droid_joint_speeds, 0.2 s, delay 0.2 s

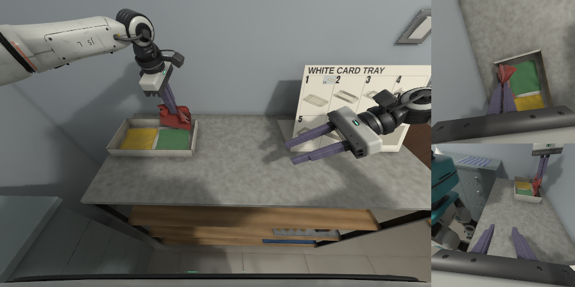R joints 100 77 -109 102 -37 64 -81, 417 -227 1010, 1 79 -61, 100 -1 -1, 50. L joints 102 28 -99 71 -83 79 -55, 613 157 1020, 20 -8 -98, -97 13 -21, 4. Torso joints 385. Base. Head 0 49. Camera 148 0 1351, 66 0 -75, 0 -100 0

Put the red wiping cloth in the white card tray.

[0.00, 0.00, 0.00, 0.00, 0.00, 0.00, 0.00, 0.61, -0.05, -0.04, -0.02, -0.04, 0.05, 0.08, -0.01, 1.00, 0.000, 0.000, 0.000, 0.00, 0.00, 0.00]
